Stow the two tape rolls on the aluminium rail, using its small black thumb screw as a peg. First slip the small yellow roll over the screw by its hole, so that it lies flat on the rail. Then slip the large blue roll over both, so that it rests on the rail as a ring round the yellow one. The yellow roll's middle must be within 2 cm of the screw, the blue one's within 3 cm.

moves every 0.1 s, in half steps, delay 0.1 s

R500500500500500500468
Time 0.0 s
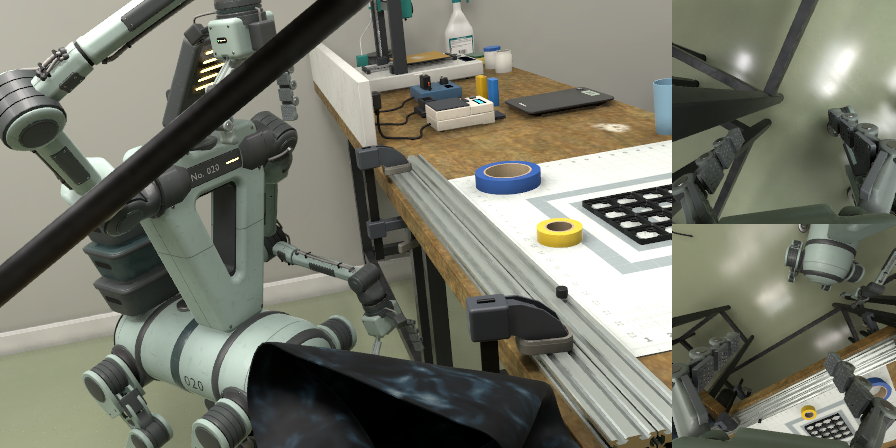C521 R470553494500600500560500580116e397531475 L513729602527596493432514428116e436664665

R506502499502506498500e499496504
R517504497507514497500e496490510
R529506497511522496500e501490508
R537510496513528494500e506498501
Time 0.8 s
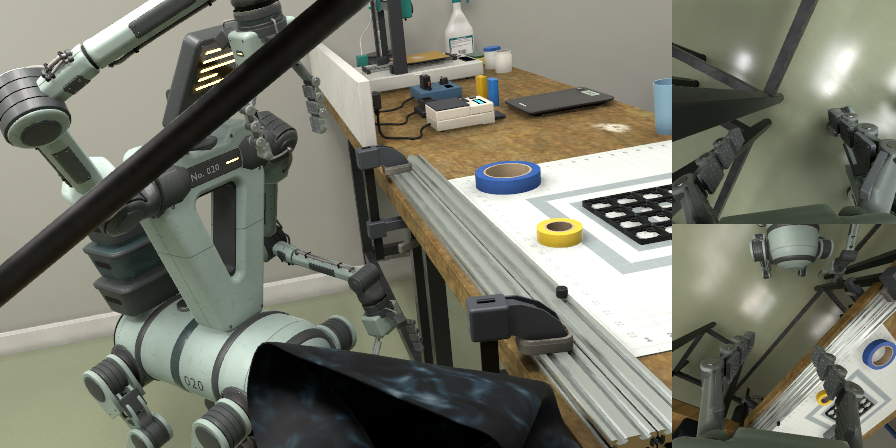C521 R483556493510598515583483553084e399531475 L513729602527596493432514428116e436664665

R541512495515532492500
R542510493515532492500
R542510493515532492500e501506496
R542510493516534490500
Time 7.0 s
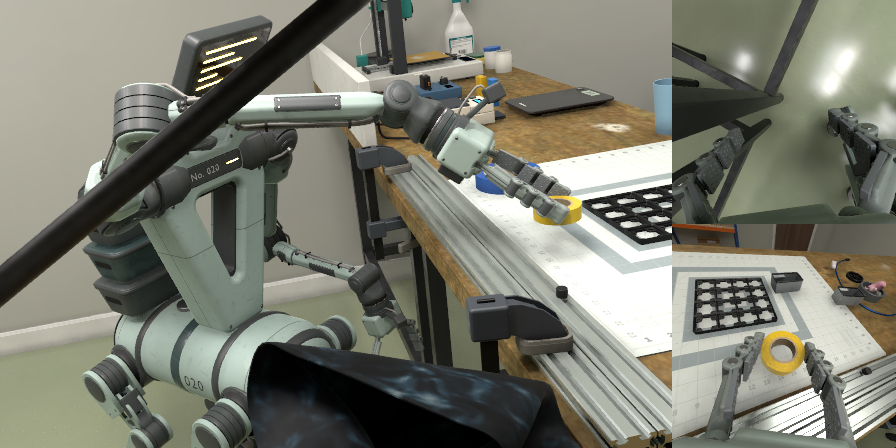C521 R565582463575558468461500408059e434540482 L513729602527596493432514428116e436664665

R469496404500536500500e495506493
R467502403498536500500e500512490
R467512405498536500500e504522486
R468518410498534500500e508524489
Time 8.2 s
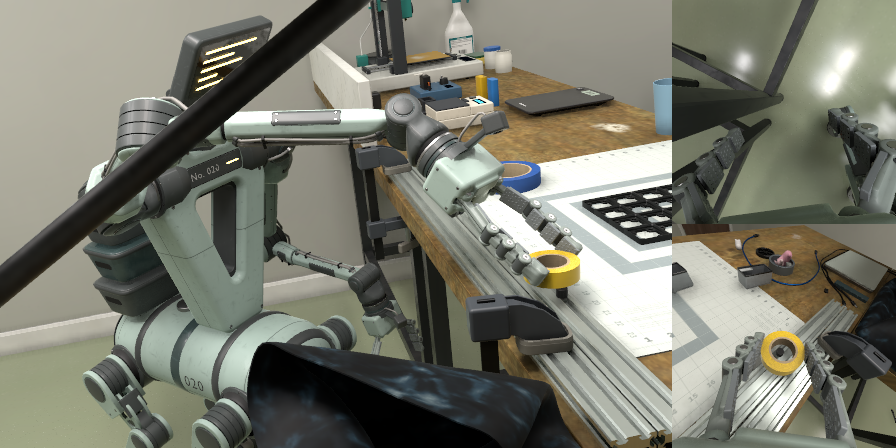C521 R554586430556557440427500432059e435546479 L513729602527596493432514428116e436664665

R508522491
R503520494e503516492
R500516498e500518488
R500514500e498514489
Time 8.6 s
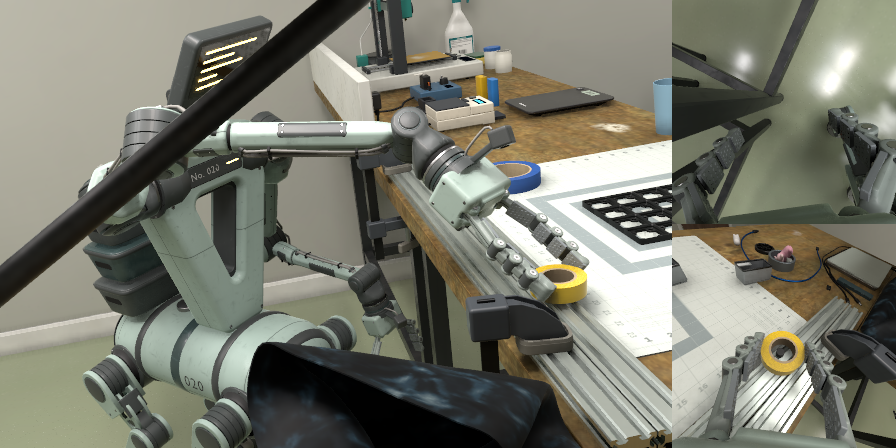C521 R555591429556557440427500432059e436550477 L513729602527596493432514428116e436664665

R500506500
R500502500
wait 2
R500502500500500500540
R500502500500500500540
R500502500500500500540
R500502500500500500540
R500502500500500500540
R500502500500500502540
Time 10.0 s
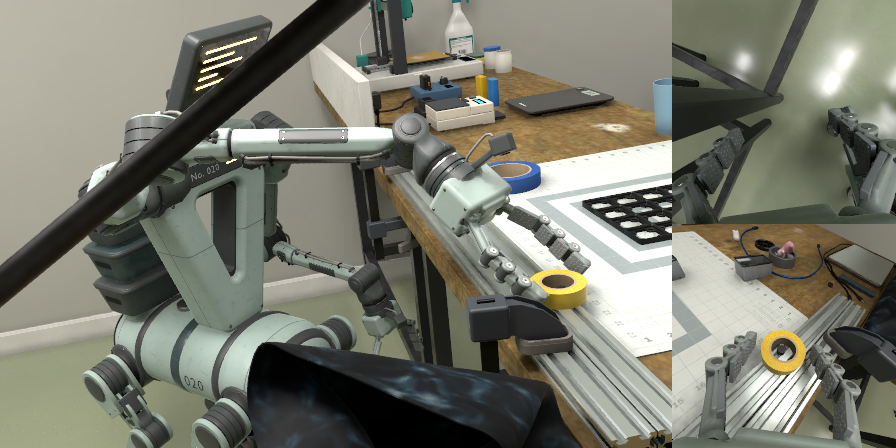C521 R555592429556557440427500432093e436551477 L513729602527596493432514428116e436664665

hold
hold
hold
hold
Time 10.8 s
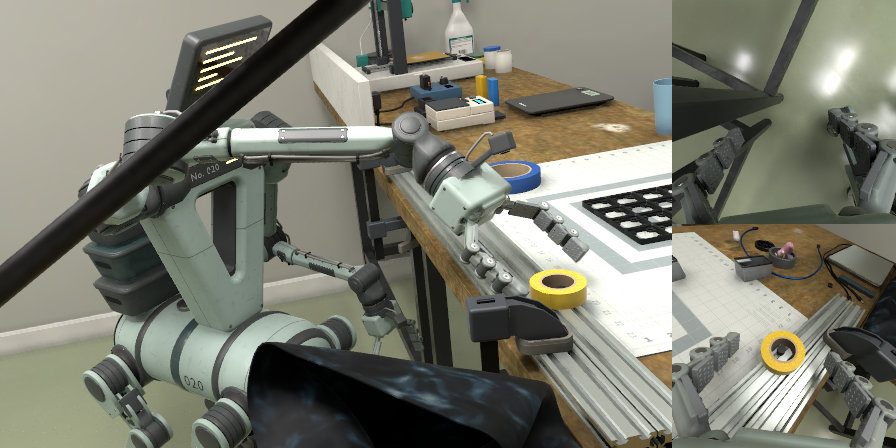C521 R554591429555558440427499432116e436550477 L513729602527596493432514428116e436664665

R474460546500496498500
R476458571500490500500
R488470587500484502500
R500482599500480500500
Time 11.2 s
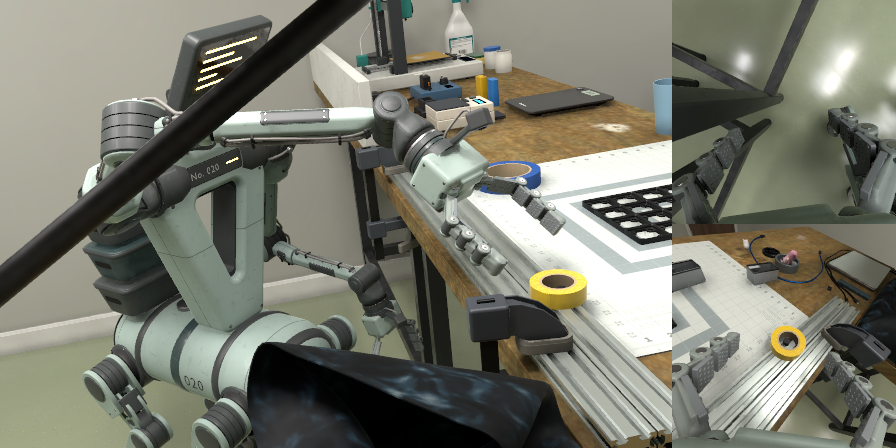C521 R550583441559557443431500428116e428542476 L513729602527596493432514428116e436664665

R506492602502478500500
R507498605502478502500e494480511
R509498605502478500500e498480514
R509500605500478500500e500484512
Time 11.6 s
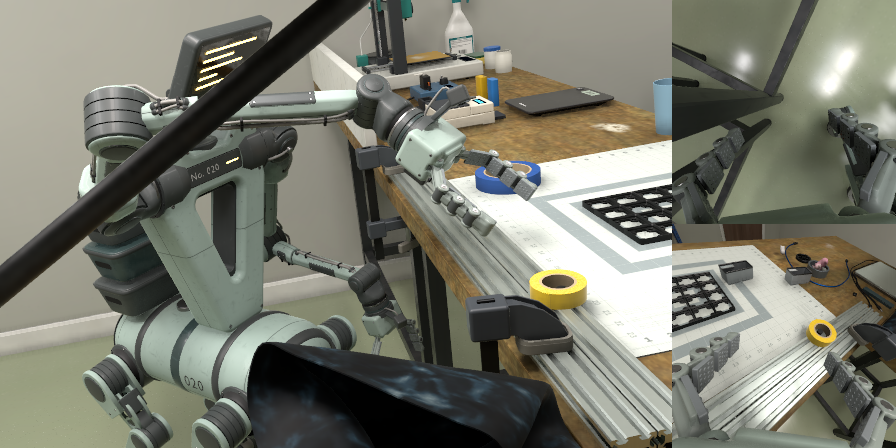C521 R551582464567557453443500418116e426538478 L513729602527596493432514428116e436664665

R507500605500478500500e504488511
R507500605502478500500e506490511
R507500605502478502500e508490513
R508502603500478502500e512490516
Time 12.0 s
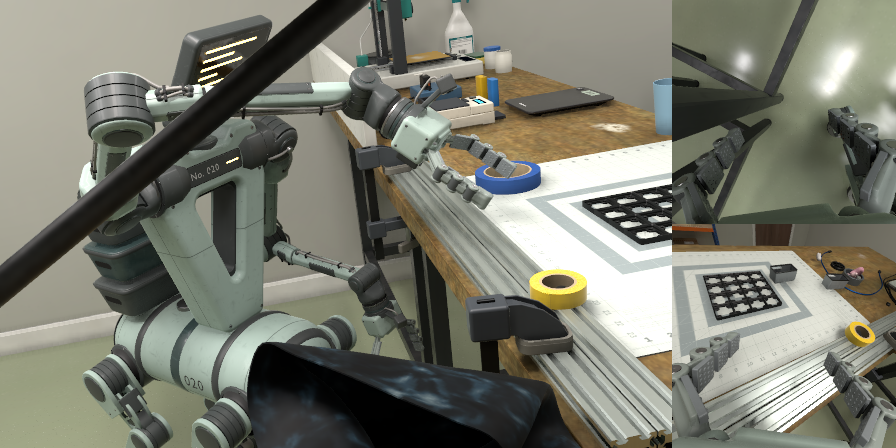C521 R552581487574557465457500410116e427535481 L513729602527596493432514428116e436664665

R508500603500478500500e514492516
R506502602502478500500e516494517
R505504604502476500500e519494517
R508504603500476500500e521494520
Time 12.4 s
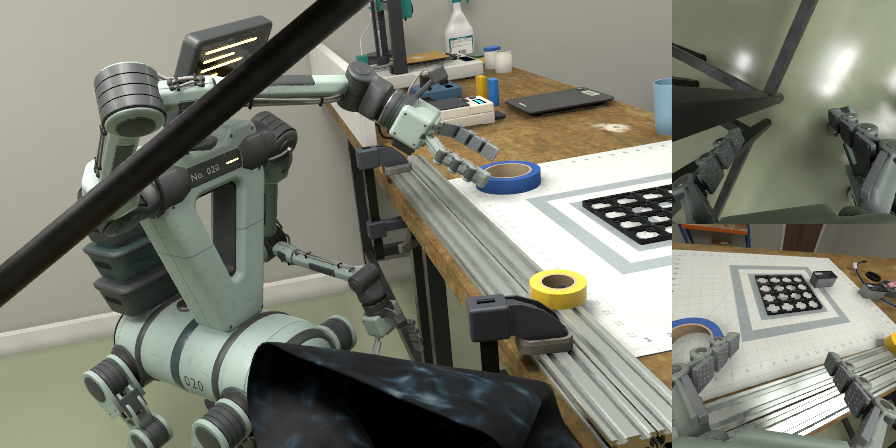C521 R554582510579557478473500404116e431534486 L513729602527596493432514428116e436664665

R508508603500478500500e525498522
R506512602500478500500e529500523
R505512592502480500500e527500521
R504512574502484500500e523502518
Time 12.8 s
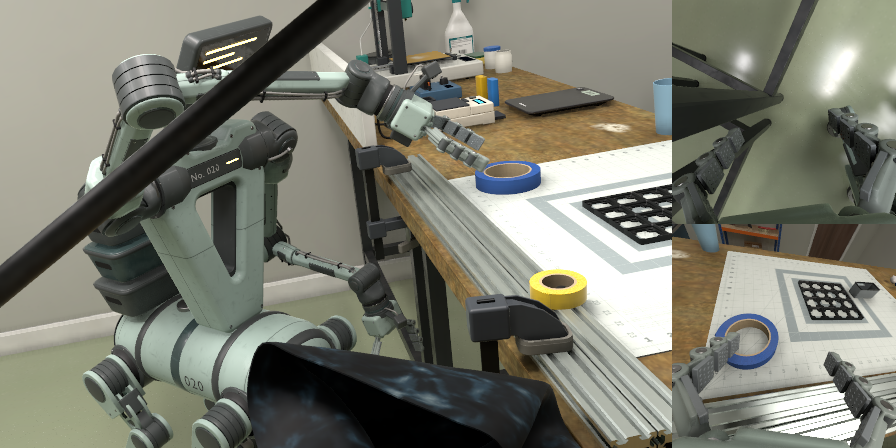C521 R555584533581557491490499401116e437533491 L513729602527596493432514428116e436664665

R504510549500488500500
R501504520
R499500504
hold
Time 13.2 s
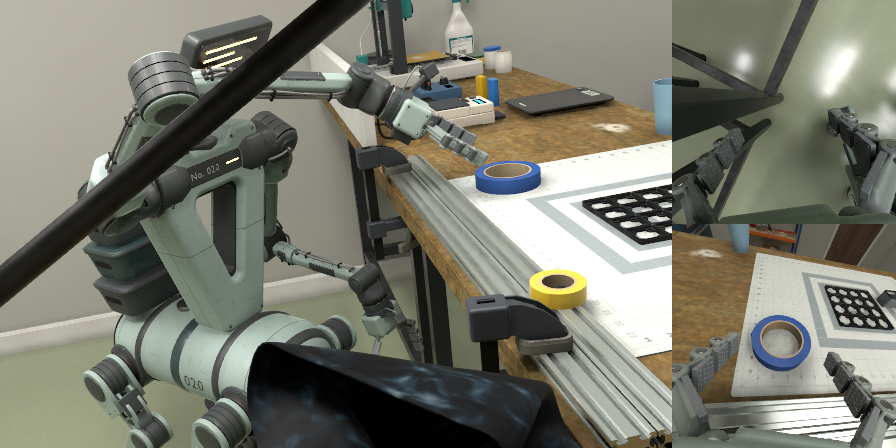C521 R555585542582558497496499400116e439533493 L513729602527596493432514428116e436664665

hold
R508520499
R520540499
R532552501502500500500
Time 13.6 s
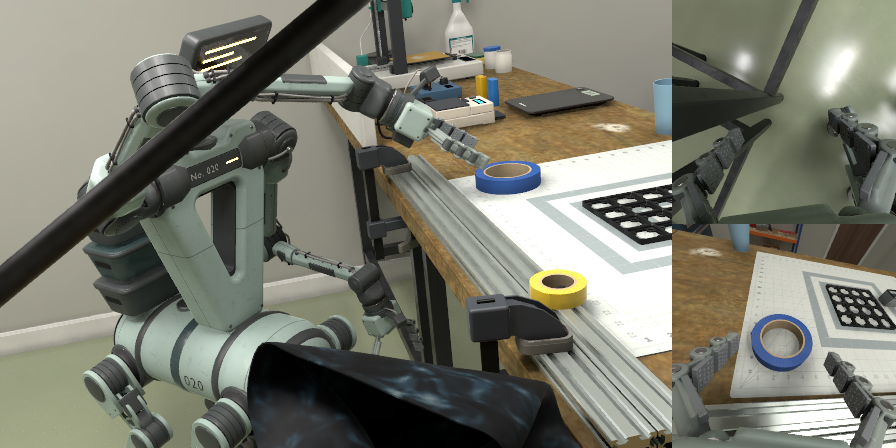C521 R558590542582558497496500400116e442536493 L513729602527596493432514428116e436664665

R540548502
R541534498e532522515
R537520498
R529506499
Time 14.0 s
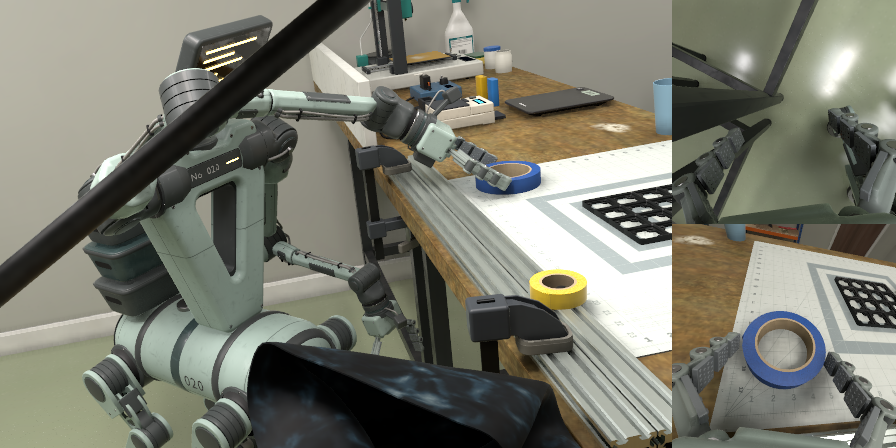C521 R565597541582558497497500400116e448540495 L513729602527596493432514428116e436664665

R522504500
R512502500
hold
hold
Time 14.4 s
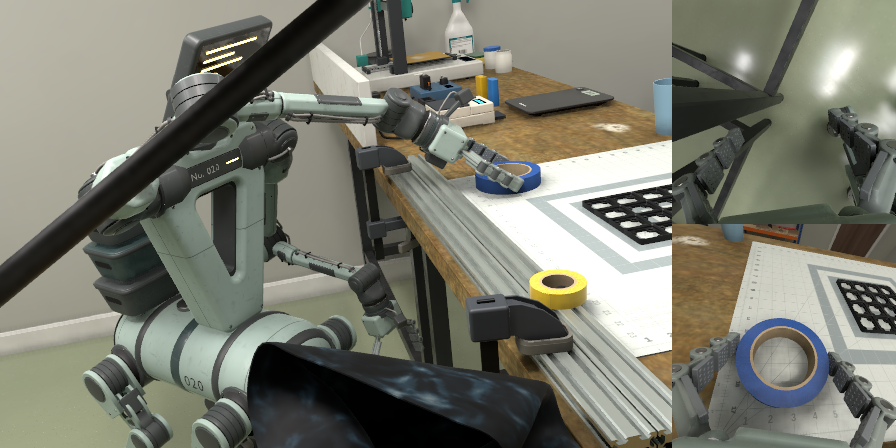C521 R569598542582558497497500400116e451543497 L513729602527596493432514428116e436664665

R500500500500500500460
R500500500500500500460
R500500500500500500460
hold
R500500500500500500460
R500500500500500500490
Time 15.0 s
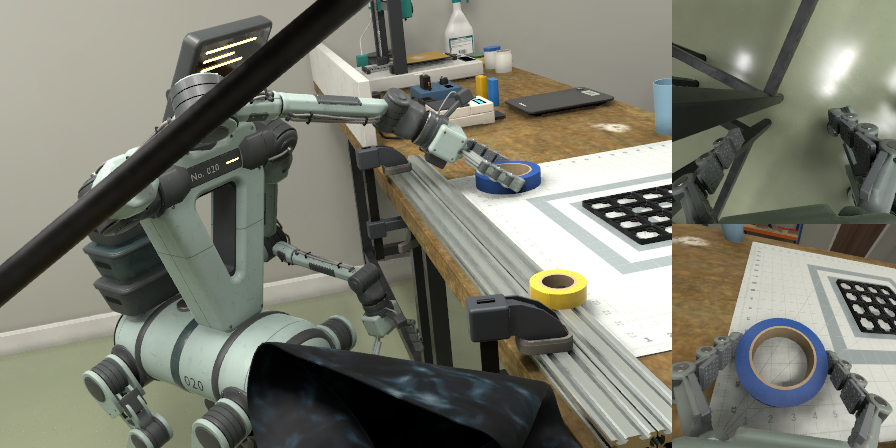C521 R569598541582558497497500400111e451543497 L513729602527596493432514428116e436664665

R500496500500500500490
R499476492500500500490
R497450479500502498500
R494432461500512500500e476470500
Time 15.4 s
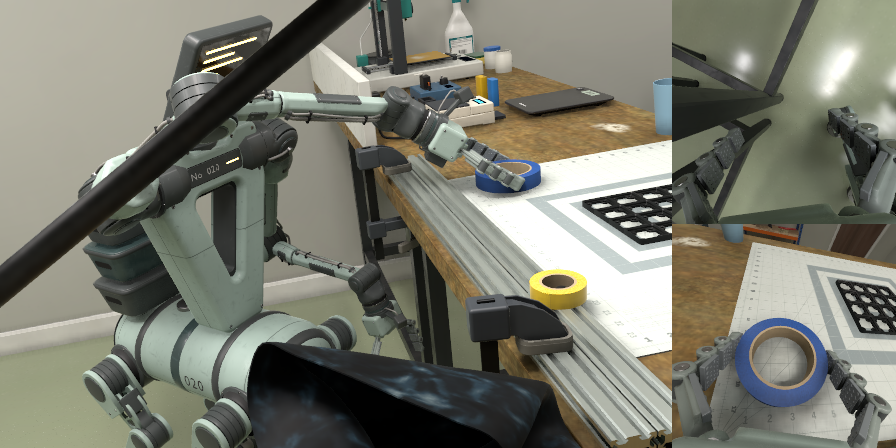C521 R569595540582558497496500400110e449541496 L513729602527596493432514428116e436664665

R493430440500522500500e475466504
R492448422500526500500e476476496
R491472405500526500500e478488488
R490488399498526500500
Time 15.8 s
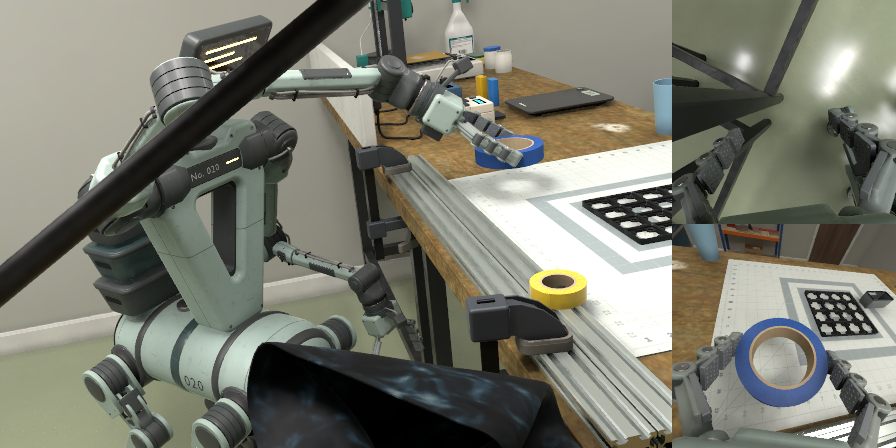C521 R568582526580558484480501402110e443536495 L513729602527596493432514428116e436664665

R490496399498526500500
R490498399500526500500
R488500399500526500500
R488500399500528500500e489500490
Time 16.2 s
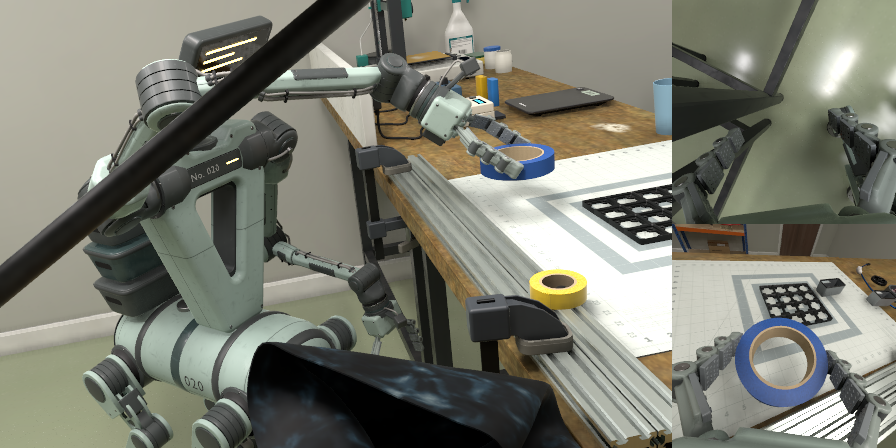C521 R565581503576557469462501408110e440537490 L513729602527596493432514428116e436664665

R488500399500528500500e493500493
R488500401498526500500e495504491
R488500399498526500500
R490500399500526500500
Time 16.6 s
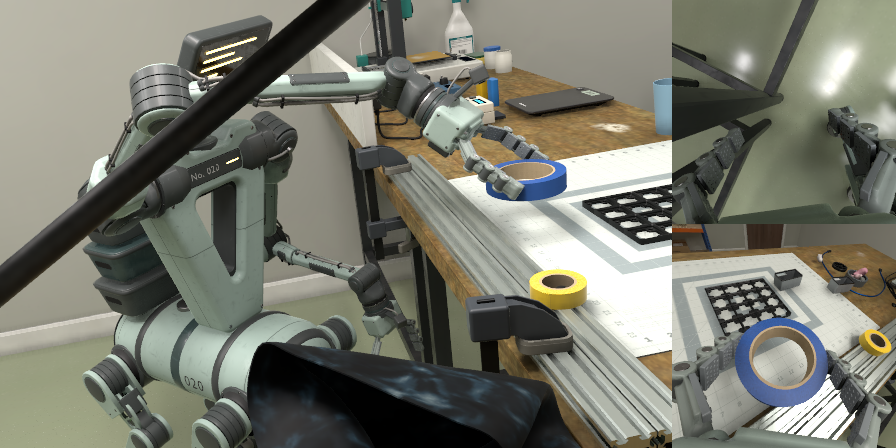C521 R563581480568557454444500417110e439538488 L513729602527596493432514428116e436664665

R488500401500526500500
R488498401498526500500
R488498401498526500500
R490504401498526500500
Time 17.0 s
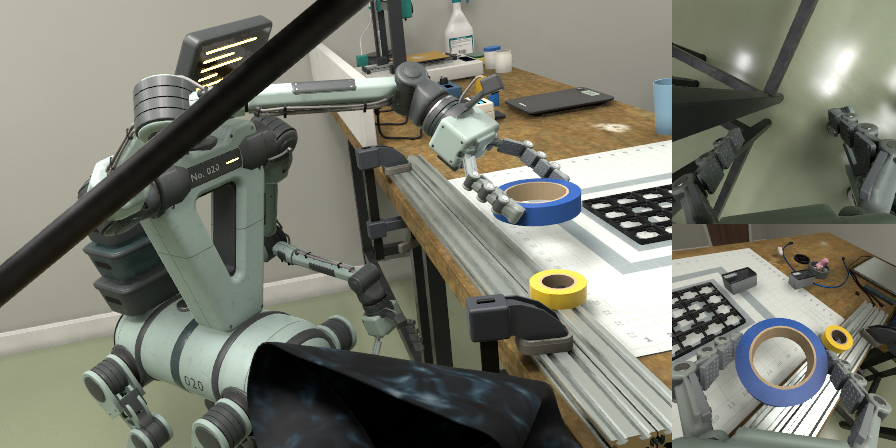C521 R560581458557557441428500430110e441542486 L513729602527596493432514428116e436664665

R488508401498526500500
R487512403500526500500e526526504
R489516407500524500500e529532507
R492516426498518500500e525532506
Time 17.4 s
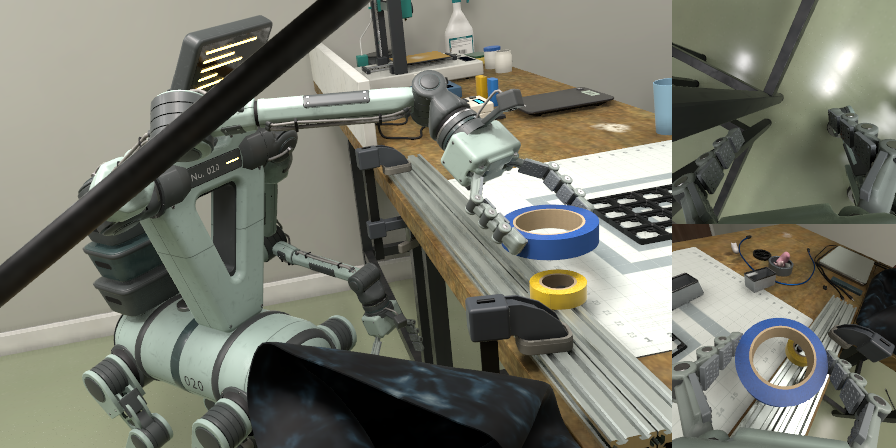C521 R558583436544558431416500446110e447549487 L513729602527596493432514428116e436664665

R494516446498512500500
R498506475498506498500
hold
R500500500
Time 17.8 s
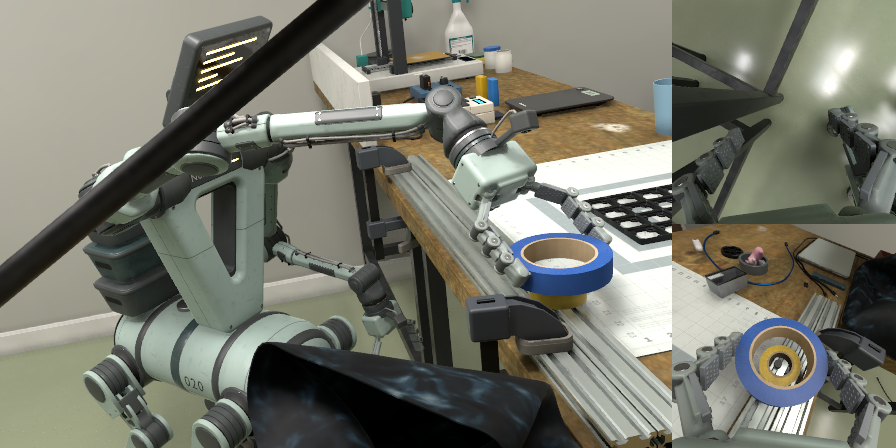C521 R557586426539557428412500453110e449552487 L513729602527596493432514428116e436664665

R500500500
R500502500
R498510502
R496522501
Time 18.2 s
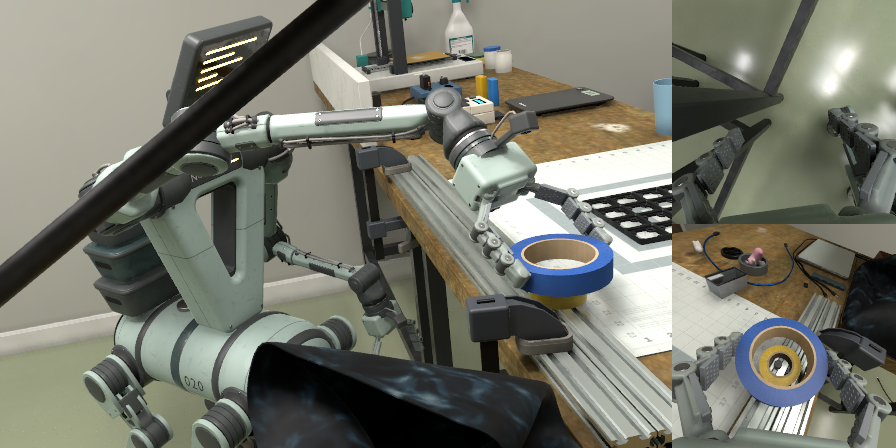C521 R556586426539557428412500453110e449552487 L513729602527596493432514428116e436664665

R498528502
R500526500
R500522500
R500516500
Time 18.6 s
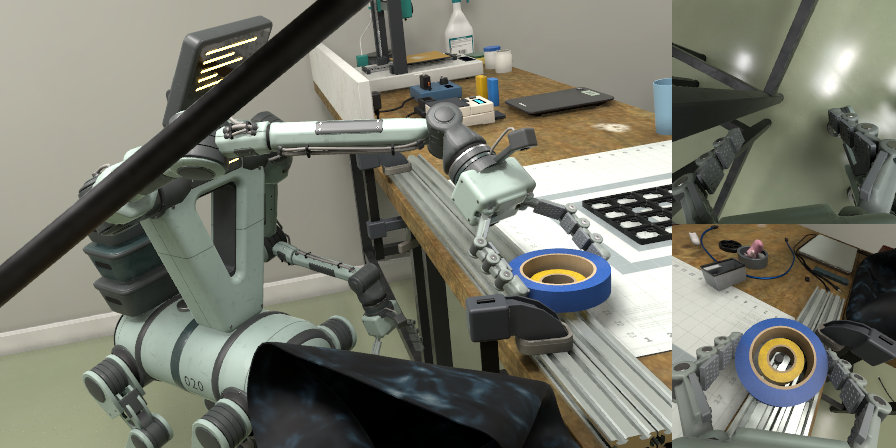C521 R556592426539557428412500453110e449554486 L513729602527596493432514428116e436664665

hold
R500502502
hold
R500502500
R500502500500500502514
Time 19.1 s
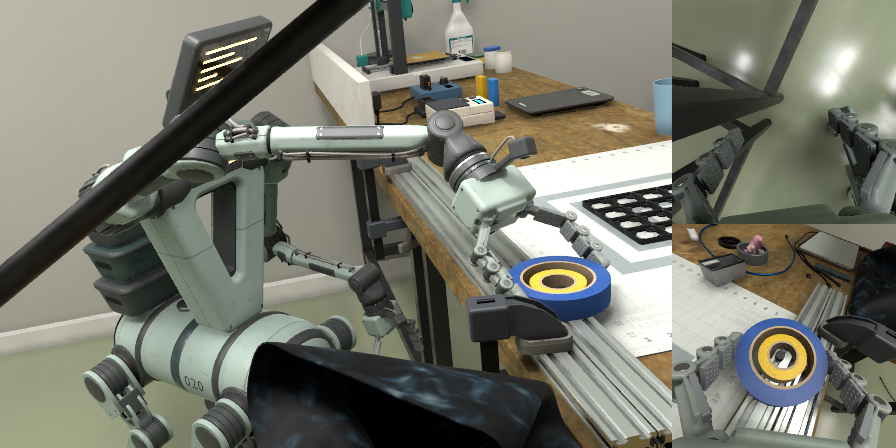C521 R556593426539557428412500453110e448554485 L513729602527596493432514428116e436664665

hold
hold
hold
hold
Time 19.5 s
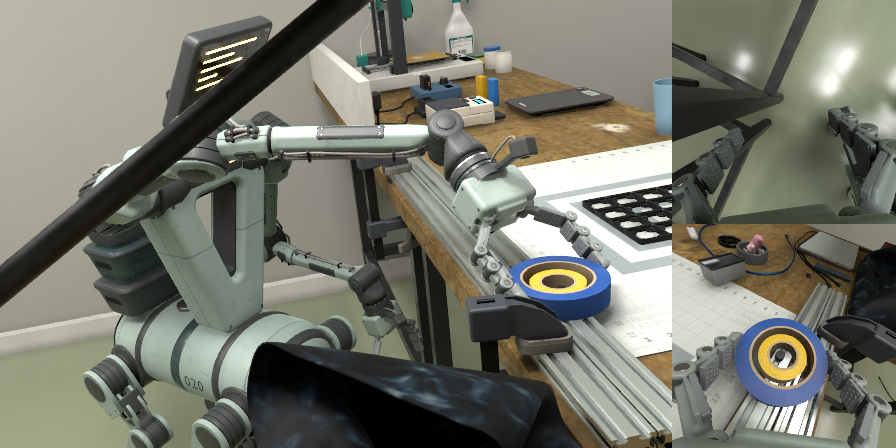C521 R556594426539557428412500453115e449554486 L513729602527596493432514428116e436664665

hold
R500496502
R491480517
R480460535
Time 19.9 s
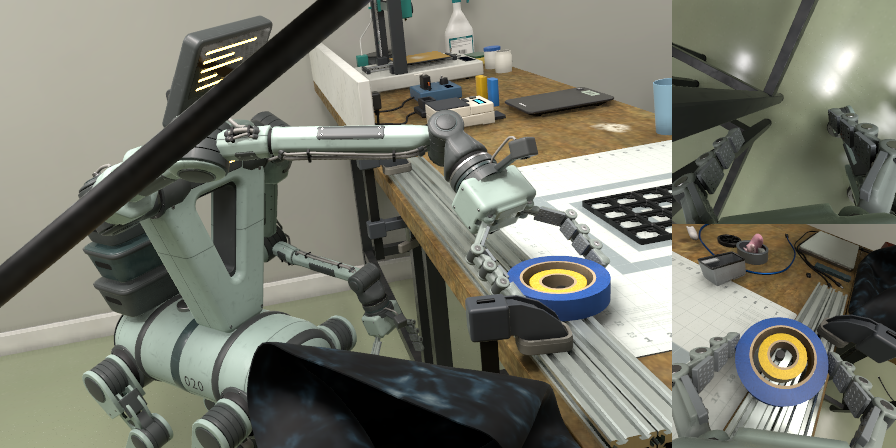C521 R556593427538557428412500453116e449554486 L513729602527596493432514428116e436664665

R468438549
R465430555
R466430549
R471442540
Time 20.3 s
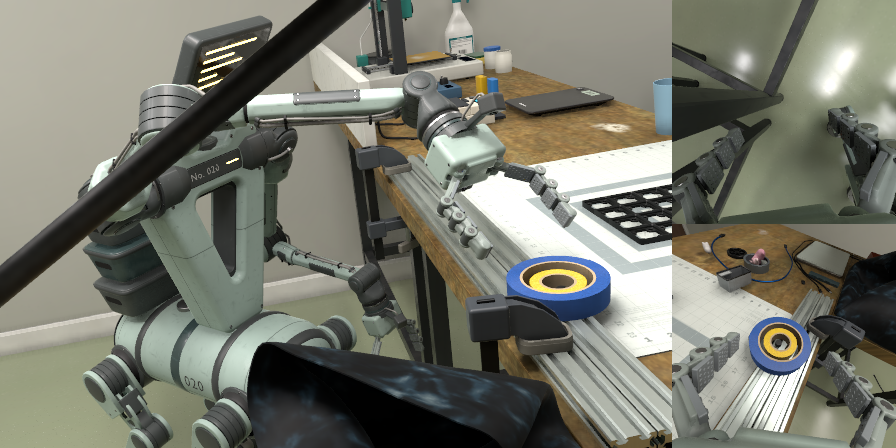C521 R548578439539557427412500452116e439541486 L513729602527596493432514428116e436664665

R482468521
hold
hold
hold
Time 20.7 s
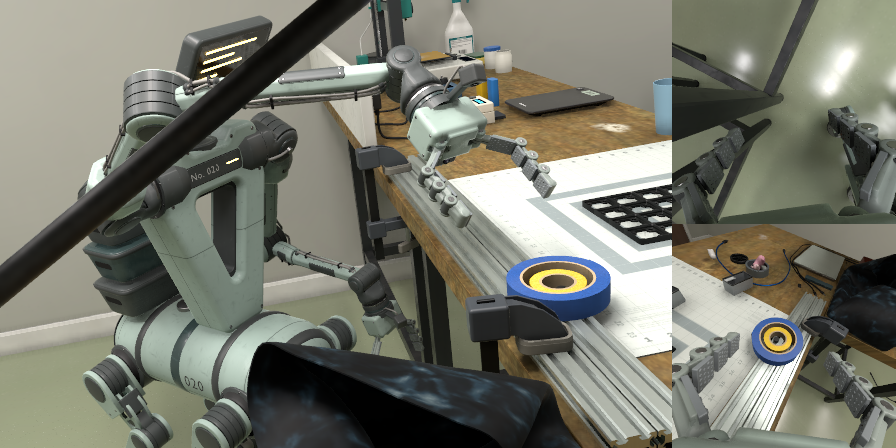C521 R546574441539557428412500453116e437538486 L513729602527596493432514428116e436664665

hold
hold
hold
hold
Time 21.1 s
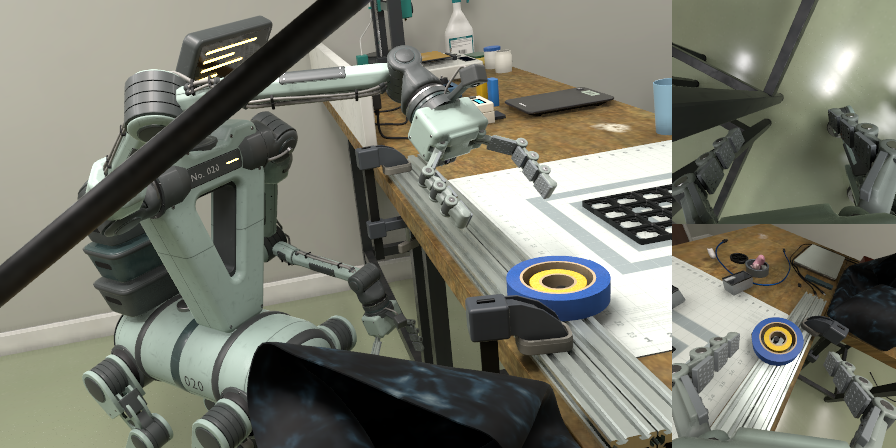C521 R546574441539557428412500453116e437538486 L513729602527596493432514428116e436664665

hold
hold
hold
